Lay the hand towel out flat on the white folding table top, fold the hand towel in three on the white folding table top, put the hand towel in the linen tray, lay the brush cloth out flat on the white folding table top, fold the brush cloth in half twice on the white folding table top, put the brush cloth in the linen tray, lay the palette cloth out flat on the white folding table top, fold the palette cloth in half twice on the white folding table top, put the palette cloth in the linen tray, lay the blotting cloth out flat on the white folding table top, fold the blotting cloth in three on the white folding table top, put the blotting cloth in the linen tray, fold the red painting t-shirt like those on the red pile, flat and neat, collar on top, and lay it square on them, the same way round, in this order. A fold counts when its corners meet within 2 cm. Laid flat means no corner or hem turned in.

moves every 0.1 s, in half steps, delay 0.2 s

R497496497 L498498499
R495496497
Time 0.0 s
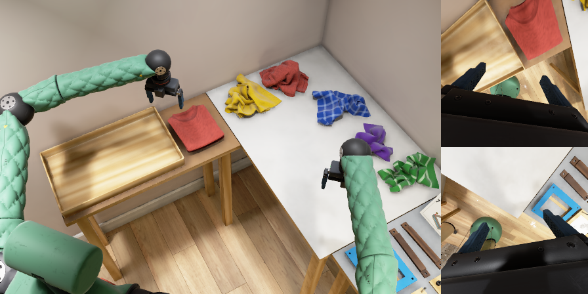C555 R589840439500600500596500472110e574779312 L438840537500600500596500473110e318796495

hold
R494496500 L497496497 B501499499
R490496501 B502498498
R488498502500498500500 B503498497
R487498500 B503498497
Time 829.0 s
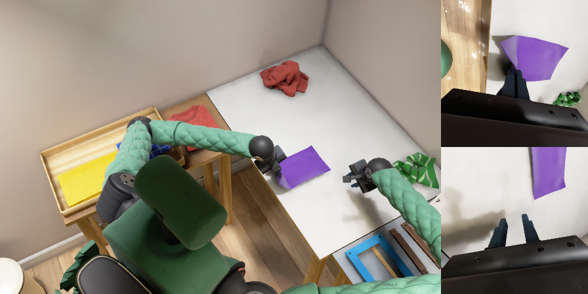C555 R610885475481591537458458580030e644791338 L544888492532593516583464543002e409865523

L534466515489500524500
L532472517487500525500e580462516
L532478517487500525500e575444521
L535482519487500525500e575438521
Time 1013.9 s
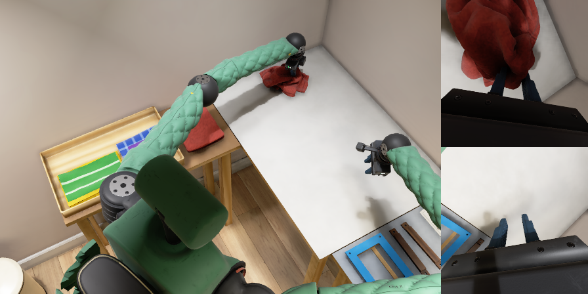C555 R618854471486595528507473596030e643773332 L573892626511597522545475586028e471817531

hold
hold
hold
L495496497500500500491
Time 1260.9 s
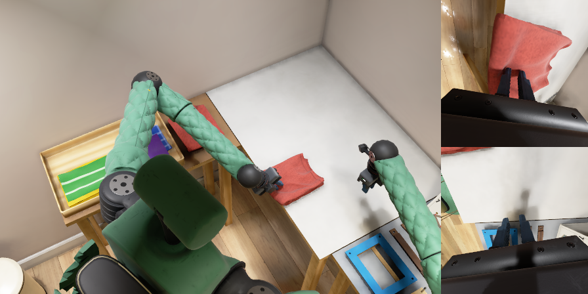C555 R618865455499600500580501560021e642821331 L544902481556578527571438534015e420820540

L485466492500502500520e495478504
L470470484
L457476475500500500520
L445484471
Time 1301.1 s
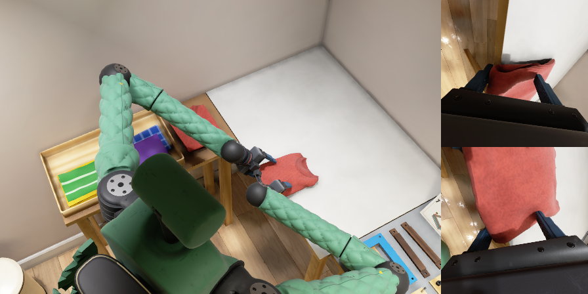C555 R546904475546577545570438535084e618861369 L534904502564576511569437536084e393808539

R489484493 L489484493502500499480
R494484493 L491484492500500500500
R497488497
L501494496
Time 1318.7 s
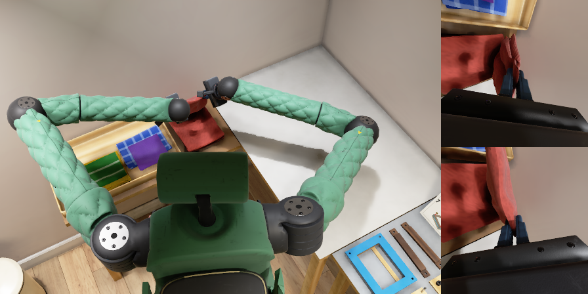C555 R471864568450571550465431564008e614834491 L443863552484571569465431563008e338783478

hold
R497498497502500499500
R497498497
hold
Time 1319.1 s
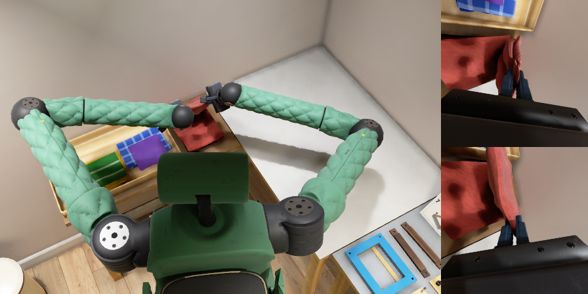C555 R473867564450571549465431564008e617835489 L446866548483571569465430563008e340785480

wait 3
R499496498
R499498498 L501498496
R505506488501500502500 L505508488502498499500
R510518478 L510520478e514514512
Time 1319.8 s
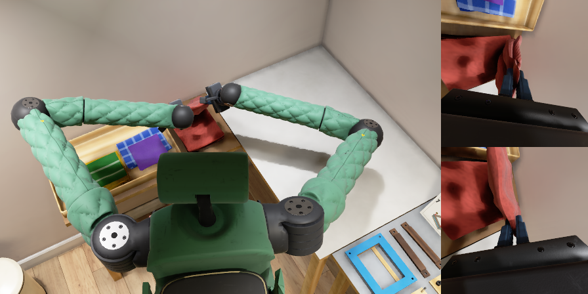C555 R472867564451571550465431563008e617835489 L446866548484571569465431563008e340785480

R513524473502500501500 L513526473502500501500
R514526471 L513524473
R514528471 L512528471502500501500
R513526473502500499500 L513526475
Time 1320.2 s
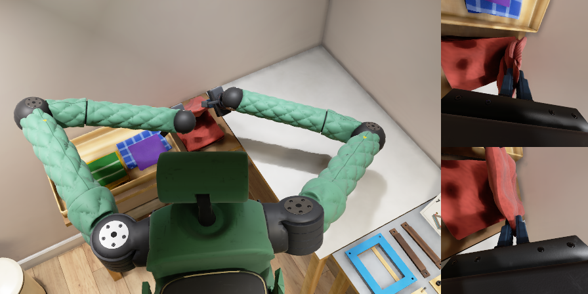C555 R474870561450570551466430563008e619837486 L447870545483570569465430562008e342787481

R511524476502500501500 L512526478502500501500
R510526476 L510526478
R510526478 L510528478
R510524478502498499500 L510528478
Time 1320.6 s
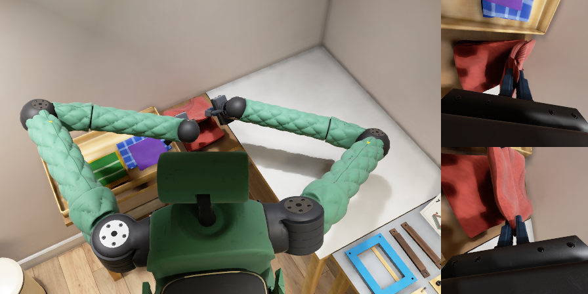C555 R477876555450569552466429562008e623840482 L450876540482569570466429561008e344791483

R510524478 L508524479502500501500
R508522479502500501500 L508522479e518518511
R509520481 L509520481
R509520481e505510490 L510516484502500499500
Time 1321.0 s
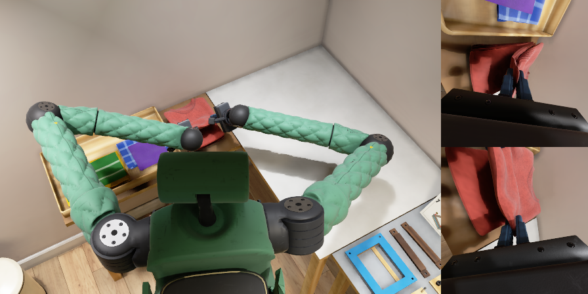C555 R480882551449569552466429561008e626843478 L452882536482568571466428560008e347797485

R507518483502500501500 L508516485
R505518482 L506516484502500501500
R502512487 L503512489
hold
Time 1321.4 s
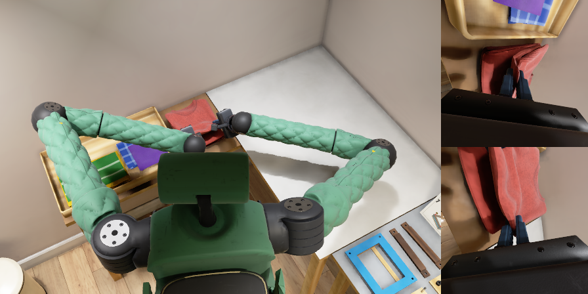C555 R482887548449567553467427560008e628846475 L455887533482567572467427560008e349799487

hold
hold
hold
hold
hold
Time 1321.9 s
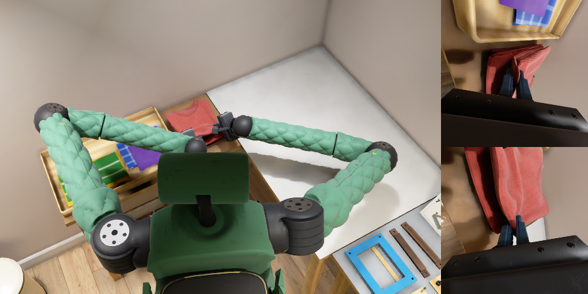C555 R482889546448567553467427560008e629847473 L455888531482567572467427559008e350801487

L497496497
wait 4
R497502497 L499504496
R499506496 L501508496
R499510496 L500510494
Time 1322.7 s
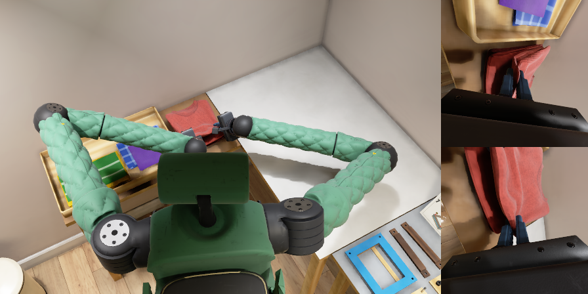C555 R482889546448567553467427560008e629847473 L455888531482567572467427559008e350801487

R499510496 L500510494
R499510496 L499510496
R499508496 L499510496
R499504496
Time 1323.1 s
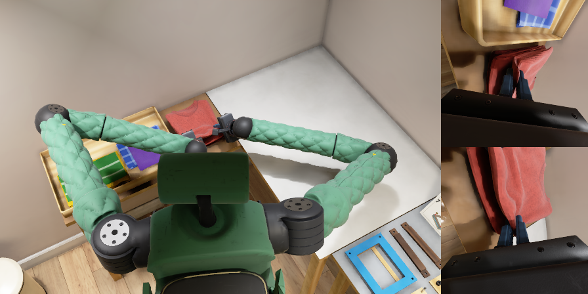C555 R482891546448567553467427560008e629848473 L455891531482567572467427559008e351803487

hold
hold
hold
R496496499500500500508 L498496501500500500507
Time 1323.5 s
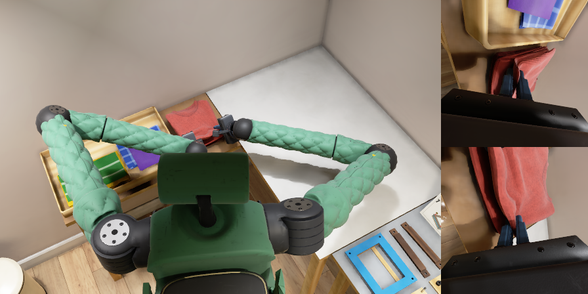C555 R482892546448567553467427560008e629849472 L455892530482567572467426559009e351804487

R496494501500500500519 L497494503500500500519
R497490503 L495490504
R497492503499500498511 L496488501500500500519
R498488499 L499488498
R502490493 L504492493
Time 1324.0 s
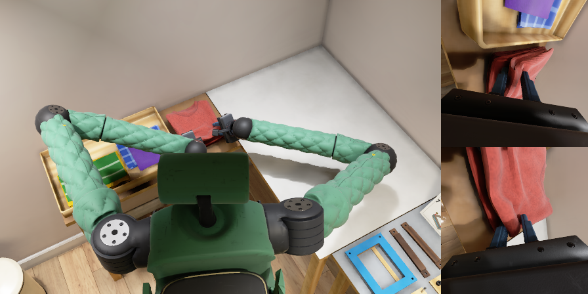C555 R482891547448567553467427560034e628849473 L455891531481567572467426559034e350803487

R507490488 L508492485
R509492481502500499503 L510494478500500500503
R510494478 L511496476
R511496476 L511496476
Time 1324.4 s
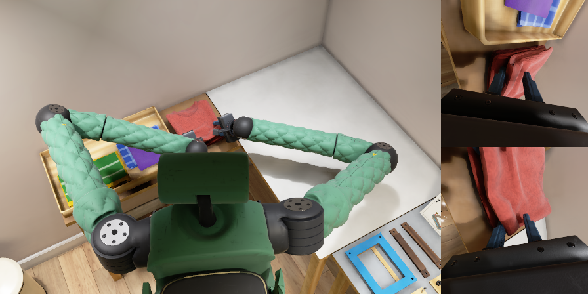C555 R483890545449567553467427560039e629848473 L456890530482567572467427560038e351803487

R513496473 L511496474e515504508
R512496471 L512496471
R514490469 L514490469
R517482466 L514482469
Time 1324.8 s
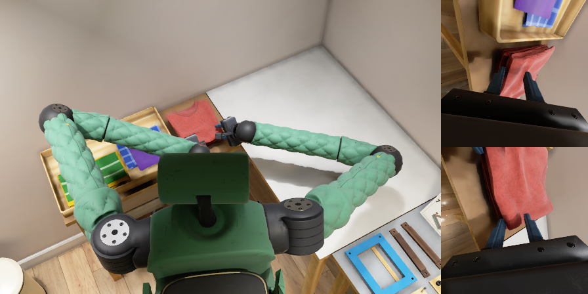C555 R486890540449567554467427560039e632848470 L459890524481567572467426559038e353803489

R519474465 L514474464
R515472466 L516472464
R508480479 L508480479
L502492491
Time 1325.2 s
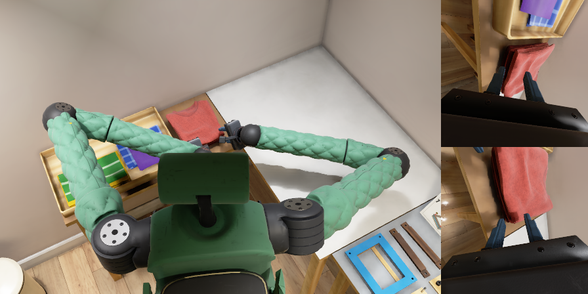C555 R490886534449567554467427560039e637846466 L462886518482567572467427560038e356804490

L498498499
hold
R498496501499500498504
R499492511497502489500
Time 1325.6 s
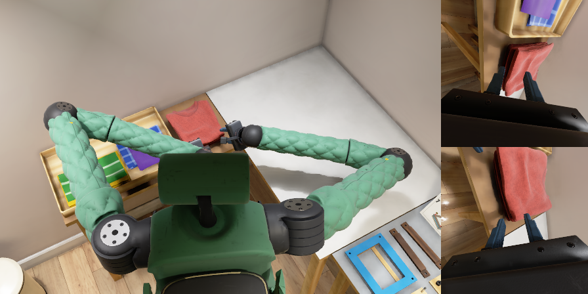C555 R490884532449567554467427560039e639845465 L463885516481567572467427560038e357803491

R499488523493506477500
R497488532491508469500
R496488537490508467500e447470568
R496486537490508467500
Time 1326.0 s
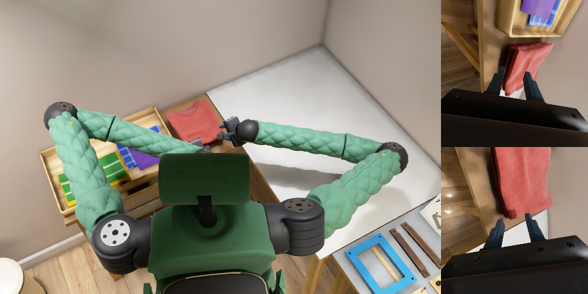C555 R490883536458574552461433563043e635843470 L463884516481567572467427560038e357803491

R497486539490508467500
R496490541489508470500
R495492545484508474500
R490496551479506477500
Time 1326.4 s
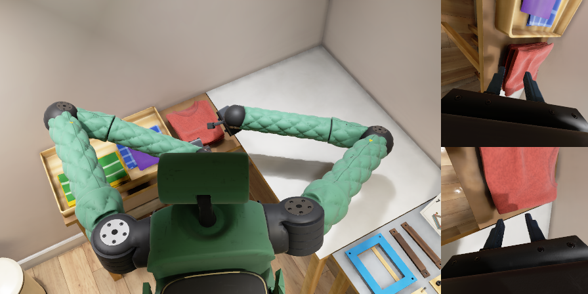C555 R490882544479585548451448570043e624837483 L463885516481567572467427560038e357803491

R487498554477506478504
R486502558475506478500
R488504558475506480500
R488504558476506482497
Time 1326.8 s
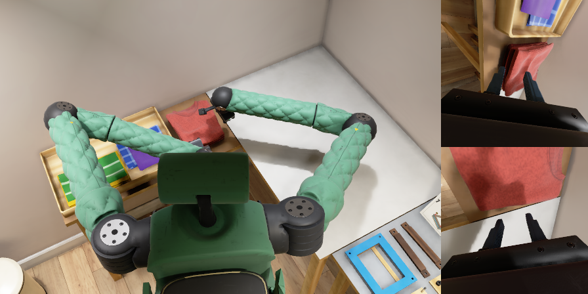C555 R488882556497594534447469579047e611832494 L463884516481567572467427560038e357803491

R485506555478506484500
R484510551481504487500
R483516547486504489500
R484520538489504493500
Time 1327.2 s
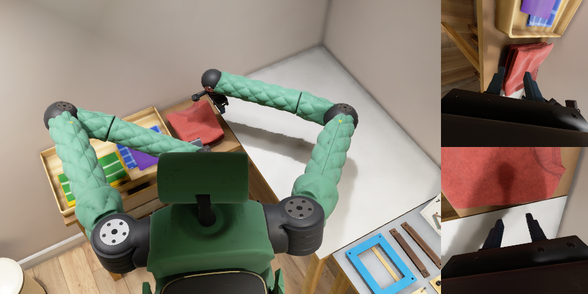C555 R485884569510598517448490585043e596829503 L463884516481567572467427560038e357803491

R485522534490502495500
R489524524493502496500
R490524516e463506509
R496522507
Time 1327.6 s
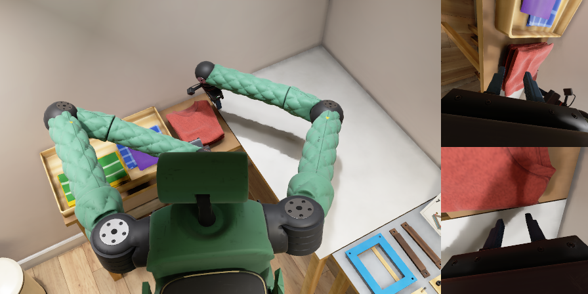C555 R482889577515599508449501586044e585829507 L463884516481567572467427560038e357803491

R499520502
R499512498
hold
hold
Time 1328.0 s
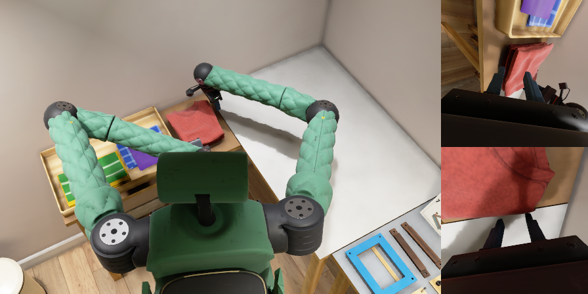C555 R481894579516599507450502587044e581830508 L463884516481567572467427560038e357803491

hold
R497498497
R494498495
R492498494
R491498492
